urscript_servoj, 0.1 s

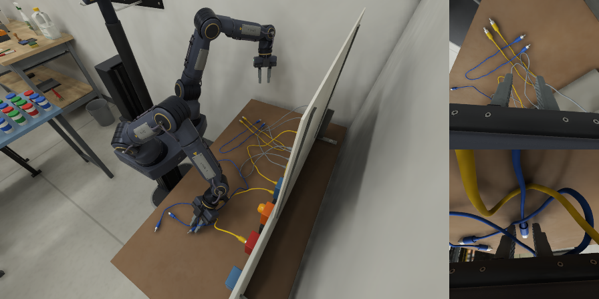R joints -23 60 -31 96 -38 55 142, 445 -302 820, -21 -61 -76, 95 -32 0, 25. L joints -20 25 -83 87 -150 -80 60, 378 465 1058, 16 -24 -96, 83 56 0, 34. Torso joints 513. Base. Camera 753 -469 1652, -39 53 -76, 85 53 -6
servoj([-0.3972, 1.0530, -0.5377, 1.6694, -0.6569, 0.9515, 2.4859]) # right
rq_move(198) # right
servoj([-0.3571, 0.4347, -1.4507, 1.5220, -2.6104, -1.4007, 1.0412]) # left
rq_move(175) # left
set_torso([0.513])
set_base([0.000, 0.000, 0.0000])

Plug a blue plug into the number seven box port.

servoj([-0.3965, 1.0541, -0.5377, 1.6691, -0.6567, 0.9512, 2.4861]) # right
set_base([0.000, 0.000, -0.0003])
